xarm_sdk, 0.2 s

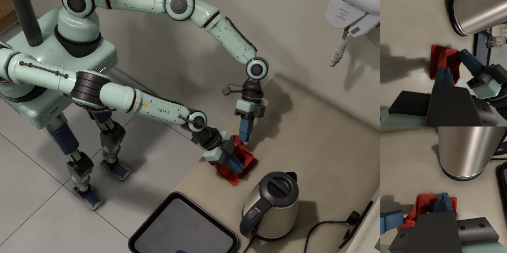R 658 104 796, 68 14 -71, 20 -98 0, 2. L 614 201 811, 28 -59 -75, -16 -80 57, 3. Camera 932 -487 2010, -33 43 -84, 78 62 0
right.set_servo_cartesian([658.0, 104.3, 796.1, -179.9, -44.4, 11.7])
right.set_gripper_position(21)
left.set_servo_cartesian([613.9, 200.6, 811.4, 142.8, -18.8, 2.5])
left.set_gripper_position(23)

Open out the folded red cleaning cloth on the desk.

right.set_servo_cartesian([654.7, 102.6, 804.0, -179.9, -45.2, 12.4])
right.set_gripper_position(0)
left.set_servo_cartesian([613.7, 200.9, 816.8, 143.3, -20.4, 2.5])
left.set_gripper_position(15)
